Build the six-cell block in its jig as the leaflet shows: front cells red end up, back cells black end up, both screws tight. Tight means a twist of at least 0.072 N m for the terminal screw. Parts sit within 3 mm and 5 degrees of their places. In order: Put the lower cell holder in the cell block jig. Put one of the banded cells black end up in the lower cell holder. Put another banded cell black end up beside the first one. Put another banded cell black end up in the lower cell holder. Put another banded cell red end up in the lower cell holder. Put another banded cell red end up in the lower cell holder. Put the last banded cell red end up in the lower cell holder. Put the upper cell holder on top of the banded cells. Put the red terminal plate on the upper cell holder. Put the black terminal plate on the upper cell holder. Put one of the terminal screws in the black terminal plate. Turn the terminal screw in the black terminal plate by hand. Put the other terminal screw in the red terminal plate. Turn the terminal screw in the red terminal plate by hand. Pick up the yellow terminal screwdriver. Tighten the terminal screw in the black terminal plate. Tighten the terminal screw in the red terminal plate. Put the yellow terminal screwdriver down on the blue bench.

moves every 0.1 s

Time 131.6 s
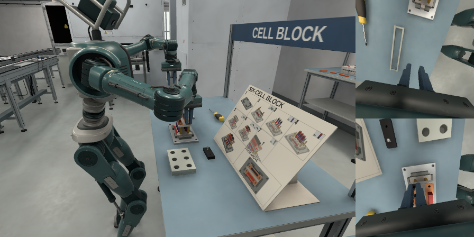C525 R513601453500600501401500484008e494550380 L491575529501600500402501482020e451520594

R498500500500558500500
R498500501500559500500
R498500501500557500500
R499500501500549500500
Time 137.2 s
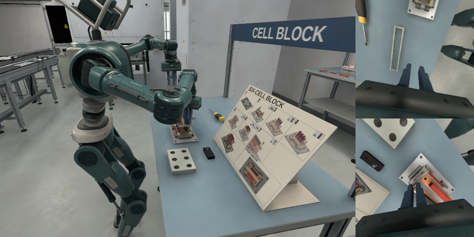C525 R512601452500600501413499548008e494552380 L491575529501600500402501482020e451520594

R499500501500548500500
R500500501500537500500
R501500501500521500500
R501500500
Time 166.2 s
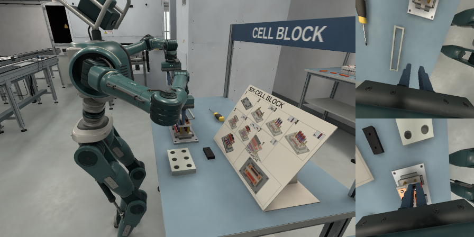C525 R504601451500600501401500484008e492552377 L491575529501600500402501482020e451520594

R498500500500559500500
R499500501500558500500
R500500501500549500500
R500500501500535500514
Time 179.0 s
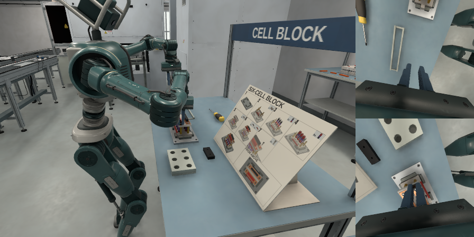C525 R504601451499600501401499517008e491553377 L491575529501600500402501482020e451520594

R499500501500557500500
R500500501500549500500
R500500501500538499500
R501500500499522499500e501499501
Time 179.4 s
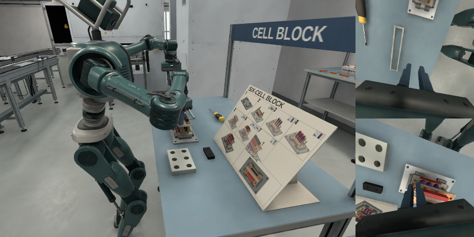C525 R502601451500600501438499578008e491555377 L491575529501600500402501482020e451520594

hold
R502500499500501500500
hold
R502500499500497499514
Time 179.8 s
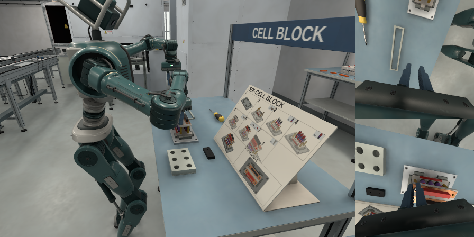C525 R502601451500600501443499582008e491555377 L491575529501600500402501482020e451520594

R502500499500485499504
R503500498500470500500
R502500498500456500500
R502500498500446500500
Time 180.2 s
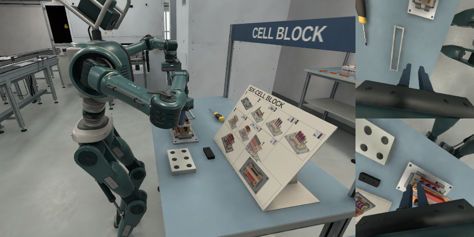C525 R503601451500600501420499561012e491554377 L491575529501600500402501482020e451520594

R502501498499442500500
R502500499500442499500
R502500500500442500500
R502500501500442500500
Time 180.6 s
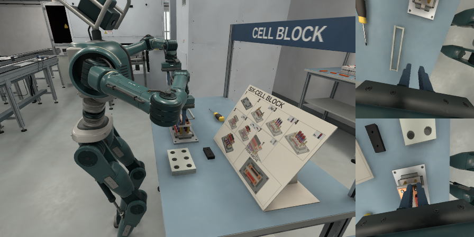C525 R504601451499600501405499468012e492552377 L491575529501600500402501482020e451520594

R502500502500441500500e503493502
R502500501500443500500
R501500501500451500500
R500500501500465500488
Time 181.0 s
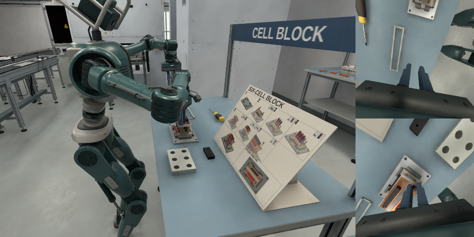C525 R505601452499600500452500412012e493550377 L491575529501600500402501482020e451521594

R500500501500494500500
R499500499500523500500
R498500498500543500500
R498500498500554501500
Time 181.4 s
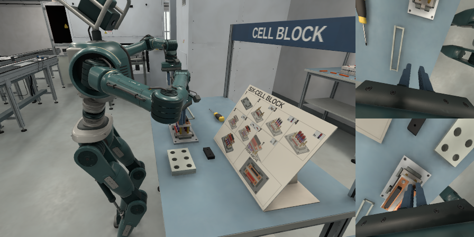C525 R505601452499600500440500420008e492550377 L491575529501600500402501482020e451521594

R498500499500558501500
R498500499500559500500
R498500500500558500500e499501499
R498500500500559500500
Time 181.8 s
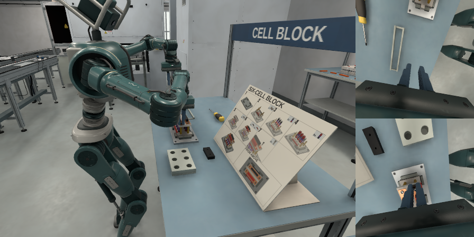C525 R504601451499600501400499495008e492552377 L491575529501600500402501482020e451520594

R498500501500559500500
R499500501500557500500
R500500501500549500500
R501500501500535499514
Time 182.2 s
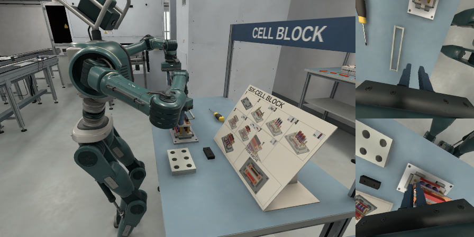C525 R503601451499600501429499570008e491554377 L491575529501600500402501482020e451520594

R502501500499506499504
R502501499500477500500
R502500498500457500500
R502500498500446500500
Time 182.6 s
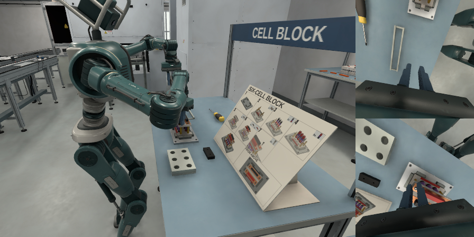C525 R503601451500600501415499553012e491554377 L491575529501600500402501482020e451520594

R502500498500442500500
R502500499500442500500
R502500500500442500500e502492500
R502500501500441500500
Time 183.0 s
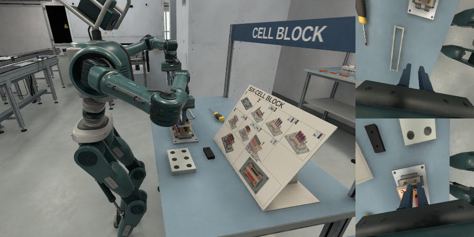C525 R504601451499600501405499468012e492551377 L491575529501600500402501482020e451520594

R502499501500441500500
R501500502500444500500
R501500502500451500500
R500500502500464500488
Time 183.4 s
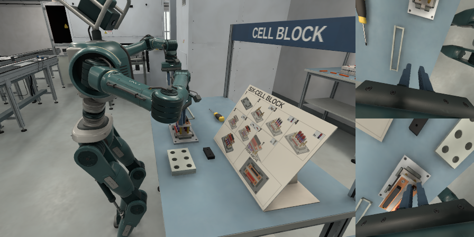C525 R505601452499600500459499409012e493550377 L491575529501600500402501482020e451520594

R500500500500494500500
R499500498500523500500
R498500498500543500500
R498500498500554500500
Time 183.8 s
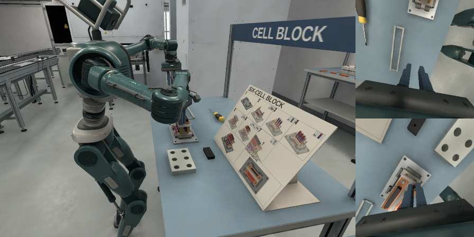C525 R505601452499600500440500420008e492550377 L491575529501600500402501482020e451520594

R498500498500558500500e499501499
R498500499500559500500
R498500500500558500500
R498500500500558500500
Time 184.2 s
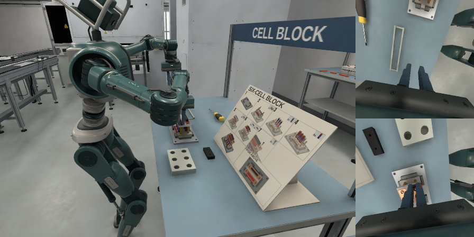C525 R504601451499600500401500485008e492552377 L491575529501600500402501482020e451521594

R499500501500559500500
R499500501500557500500
R500500501500549499500
R501500501500538499500
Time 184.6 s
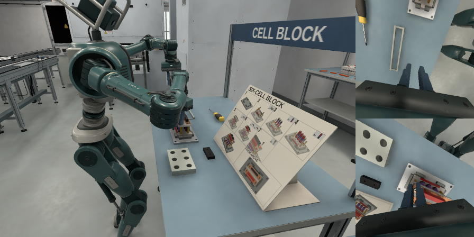C525 R503601451500600501429499570008e492554377 L491575529501600500402501482020e451521594

R502501500500521499500
hold
hold
R503500499500486500514
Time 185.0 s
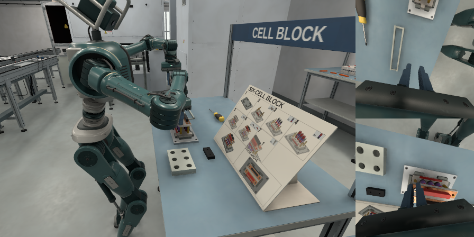C525 R502601451500600501443499582008e491555378 L491575529501600500402501482020e451521594

R503500498500469500504
R503500498500455499500
R502500498500446499500e500492497
R503500498500443500500
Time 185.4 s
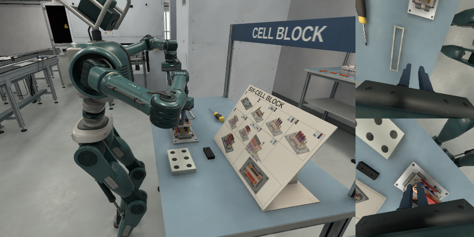C525 R503601451500600501410500543012e492553377 L491575529501600500402501482020e451520594

R503500499500442500500
R502500500500441500500
R502500501500441500500
R502500502500442500500
